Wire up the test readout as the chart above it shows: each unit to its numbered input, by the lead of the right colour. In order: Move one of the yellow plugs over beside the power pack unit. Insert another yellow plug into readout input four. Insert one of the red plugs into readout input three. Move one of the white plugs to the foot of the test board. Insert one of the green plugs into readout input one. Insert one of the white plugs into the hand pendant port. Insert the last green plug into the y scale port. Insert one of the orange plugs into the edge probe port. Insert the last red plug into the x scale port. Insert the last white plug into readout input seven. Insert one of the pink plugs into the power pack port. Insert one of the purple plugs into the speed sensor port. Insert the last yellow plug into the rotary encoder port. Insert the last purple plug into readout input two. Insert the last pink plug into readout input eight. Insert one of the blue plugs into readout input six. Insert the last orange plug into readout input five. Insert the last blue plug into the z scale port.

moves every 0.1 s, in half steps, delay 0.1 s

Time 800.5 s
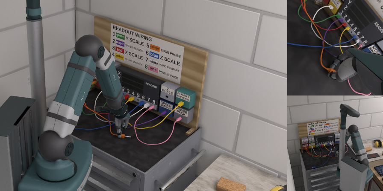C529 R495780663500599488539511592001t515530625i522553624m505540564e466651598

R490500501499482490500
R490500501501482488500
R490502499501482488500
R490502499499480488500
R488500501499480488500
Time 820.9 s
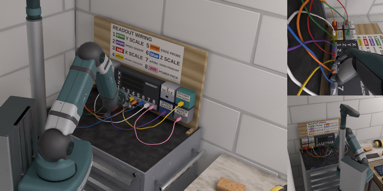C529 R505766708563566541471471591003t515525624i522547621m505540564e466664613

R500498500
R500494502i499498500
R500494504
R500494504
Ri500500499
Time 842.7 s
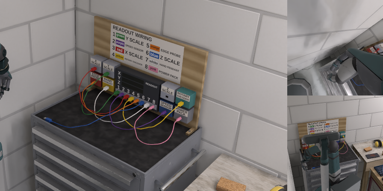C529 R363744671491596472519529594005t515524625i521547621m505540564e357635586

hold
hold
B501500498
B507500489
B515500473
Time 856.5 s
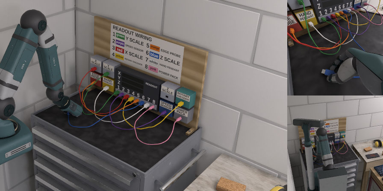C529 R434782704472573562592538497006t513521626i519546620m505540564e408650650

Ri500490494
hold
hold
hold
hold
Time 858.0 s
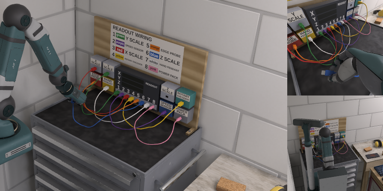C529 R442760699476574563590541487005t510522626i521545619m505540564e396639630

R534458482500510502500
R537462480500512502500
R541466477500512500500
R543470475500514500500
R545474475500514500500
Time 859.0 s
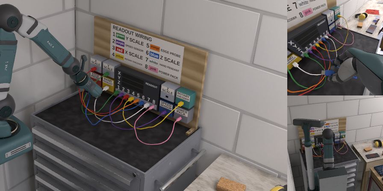C529 R465745687491573568584542466005t510522626i521545619m505540564e392636620

R550486470500514500500
R550488470500514500500
R550490472500514500500
R552490474500512500500
R554494474500512500500
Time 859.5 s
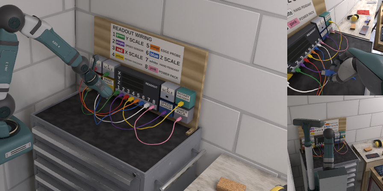C529 R479742681499573569579543456005t510522626i521545619m505540564e395637620

R554496474500512500500
R553498476500510498500
R553500478500510498500
R555502481500510500500
R557500481500510498500
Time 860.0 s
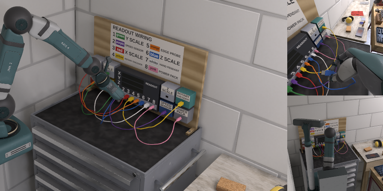C529 R492742676504573569575543450005t510522626i521545619m505540564e403639622

R555500483500508498500
R552502484500506498500
R554504487500506498500
R556504489500506498500
R556504491500506498500
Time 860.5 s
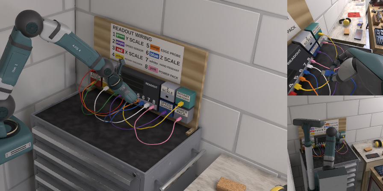C529 R507742673510572568572542445005t510522626i521545619m505540564e412642624

R556504491500506496500
R557504495
R559504499500504498500
R556504503
R554506505500502498500
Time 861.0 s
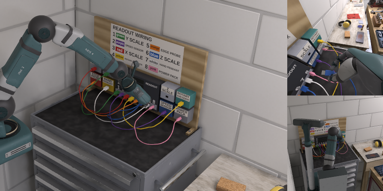C529 R522743673513572568571541443005t510522626i521545619m505540564e423648626

R553506511500502498500
R552506517
R552508521
R550510522
R538508521500500498500
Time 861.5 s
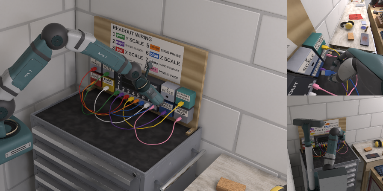C529 R537746679513572568571541443005t510522626i521545619m505540564e433656630

R526504517
R513500508500500500500
R504500502500500500500
R500500500
hold
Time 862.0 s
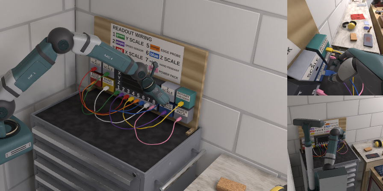C529 R540746680513572568571541443005t510522626i521545619m505540564e436659631

hold
hold
R500500498500502502500
R502500498501504504500
R504502500501506506500
R504504500501506508500
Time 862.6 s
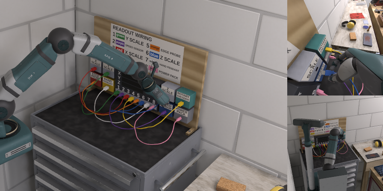C529 R540747680513572569568544441005t510522626i521545619m505540564e437660632

R506502503501508508500
R505502505503508508500
R507500507501508508500
R507502507501506508500
R505502507501504506500
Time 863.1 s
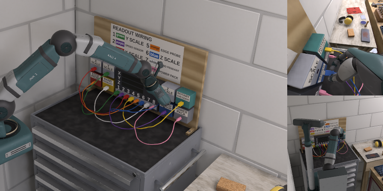C529 R542747682512572569560550438005t510522626i521545619m505540564e439663633

R505500509501504504500
R505498507
R503500504
R502500502
hold
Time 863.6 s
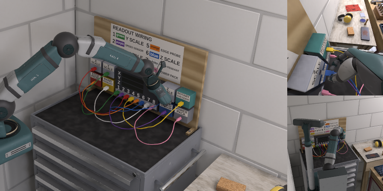C529 R543747683512571569558551437005t510522626i521545619m505540564e440664634

R500500500
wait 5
R498498500
hold
hold
R500500500500500502500
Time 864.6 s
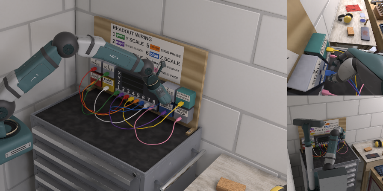C529 R543747683512571569558551437005t510522626i521545619m505540564e440664634

hold
hold
R500500502
R502502502
hold
R502500500
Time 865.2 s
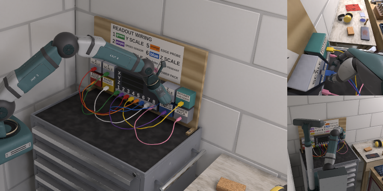C529 R543747683511572569558552437005t510522626i521545619m505540564e441665634

R502500502
R502500502
R504500502
R504500502
R502500502
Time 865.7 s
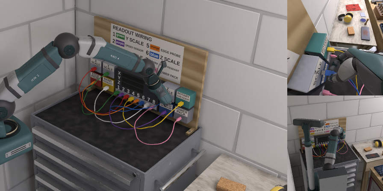C529 R544747684511571569558552437005t510522626i521545619m505540564e441665634

R501500504
hold
R504500502
hold
R502500502
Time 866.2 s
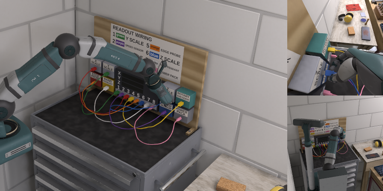C529 R544747684511571569558552437005t509522626i521544619m505540564e441666635

hold
hold
hold
R502500502
R501500504
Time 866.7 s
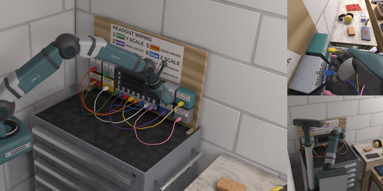C529 R544747685511571569558552437005t509523626i521544619m505540564e441666635

R501502506
R501502506
R501500506
R501500508500500500500
hold
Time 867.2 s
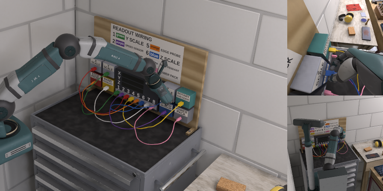C529 R544747685511571569558552437005t509523626i521545619m505540564e442666635

R501502508
R499500508
R499500508
R501502508t507512499i499497498
Rt509512499i499496497
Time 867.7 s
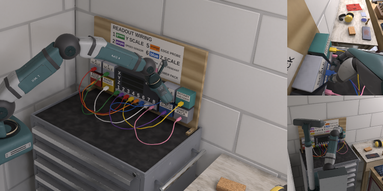C529 R544747686511571570558552437005t510523626i522545619m505540564e442666635

Rt511511499i499495496
R501502506500500500500t511511499i498491495
Rt511511499
Ri498492496
hold
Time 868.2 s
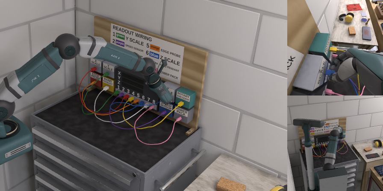C529 R544747686511571570558552438005t512523626i523546619m505540564e441666635

hold
R505502507
R507502507
R507502509
R507500509
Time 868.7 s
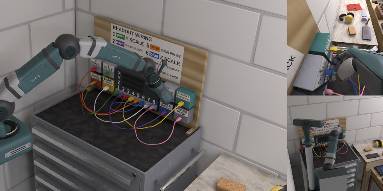C529 R544747687511571570558552438005t513523626i524545618m505540564e442667636

R507500509
R507502511
R507502511
R507502511500500500500
hold
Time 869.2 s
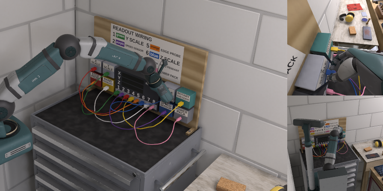C529 R544747688511571570558552438005t513523626i524545618m505540564e442667636

hold
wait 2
R505502507
R507502509
hold
R507502509
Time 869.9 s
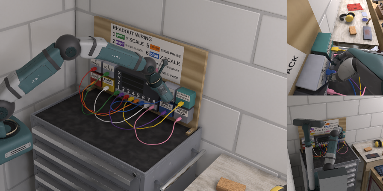C529 R545747688511571570558553438005t513522627i524545618m505540564e442668636

hold
R507502509
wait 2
R505502507
R503502504
R502502502
R502502500
R500502500
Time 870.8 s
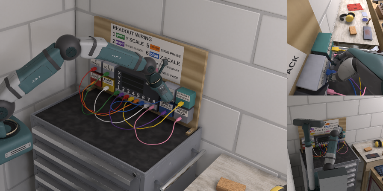C529 R545747688511571570558552438005t514522627i524545619m505540564e442667636

R500502498
hold
hold
hold
hold
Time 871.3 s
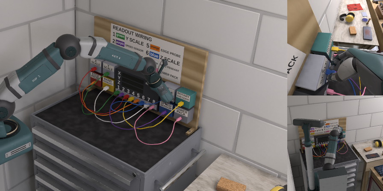C529 R545747688511571570558552438005t514522627i524545619m505540564e442667636

hold
hold
R500500498
R498500498
R498500498
R499500496
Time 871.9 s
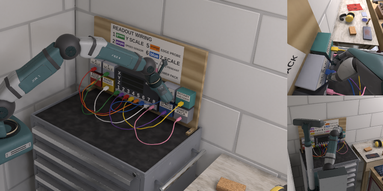C529 R544747687511571570558552438006t515522627i524545619m505540564e442667636

hold
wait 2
R500498500
R502498502
R503500504
R505500505
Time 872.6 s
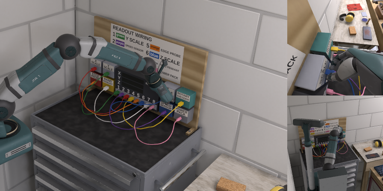C529 R544747687511571570558552438006t515522627i524545619m505540564e442667636

R505500507
R505500507
R505500507
hold
hold
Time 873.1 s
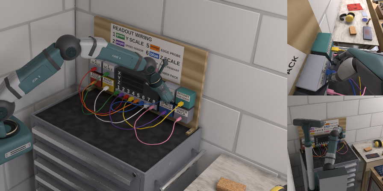C529 R545747688511571570558552438005t514522627i524545619m505540564e442668636

R503502504
R502502502
R500500502
R500500498
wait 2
Rt498495499i502503502
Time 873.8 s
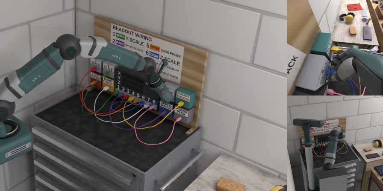C529 R545747688511571570558552438005t515522627i524545619m505540564e442667636

Rt499492498i500503502
Rt500494498
Rt500491498i499501502
Rt500492499i500501502
Rt500495500i500502502
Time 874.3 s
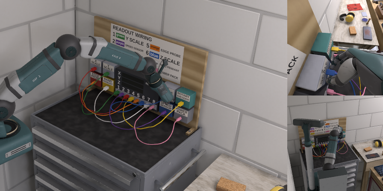C529 R545747688511571570558552438018t514512624i524549622m505540564e442667636

Rt500498500i501504502
Rt501503500i500504502
Rt501507500i499503502
Rt501508500
Rt501506500i498501500
Rt500504500
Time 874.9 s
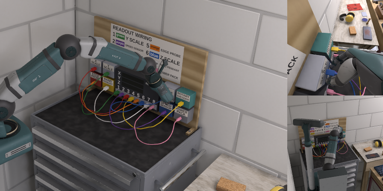C529 R545747688511571570558552438015t515516624i523554625m505540564e442667636

R500498500i498501500
R498484498
R495468493t500501500
R482456482500502500500
R469450472
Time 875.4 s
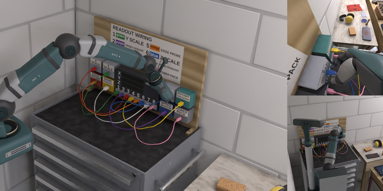C529 R543741686511571570558552437013t515519624i521555625m505540564e439663634

R458452467500502500500
R446464465500502500500
R440478462
R438488460
R438492460498500500500
